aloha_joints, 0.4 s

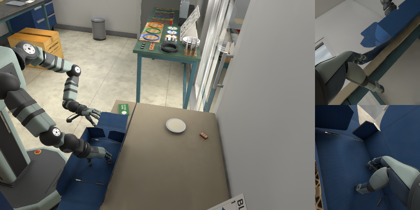R joints 118 -5 -17 76 -37 -5 -18, 630 -153 835, 1 0 -100, 82 58 1, 60, tips 13 3 104, 18 75 105, 3 75 105, -11 76 102. L joints 41 45 77 108 -68 17 -141, 505 110 796, 81 -27 -53, -50 17 -85, 81, tips 13 10 103, 18 -89 104, 4 -89 106, -11 -90 102. Torso joints 655. Base. Camera 928 -666 1628, -10 78 -62, 98 20 9
[0.716, 0.777, 1.342, 1.877, -1.194, 0.291, -2.461, 1.00, 0.013, 0.010, 0.103, 0.018, -0.089, 0.104, 0.004, -0.089, 0.106, -0.011, -0.090, 0.102, 2.053, -0.091, -0.293, 1.326, -0.643, -0.088, -0.308, 0.74, 0.013, 0.003, 0.104, 0.018, 0.075, 0.105, 0.003, 0.075, 0.105, -0.011, 0.076, 0.102, 0.655, 0.000, 0.000, 0.000]

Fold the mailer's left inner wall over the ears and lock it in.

[0.948, 0.883, 1.347, 2.099, -0.941, 0.467, -2.384, 1.00, 0.013, 0.010, 0.104, 0.018, -0.088, 0.104, 0.003, -0.090, 0.105, -0.011, -0.089, 0.102, 2.037, -0.088, -0.291, 1.316, -0.642, -0.094, -0.308, 0.78, 0.014, 0.003, 0.105, 0.018, 0.075, 0.105, 0.004, 0.080, 0.107, -0.011, 0.076, 0.102, 0.655, 0.000, 0.000, 0.000]
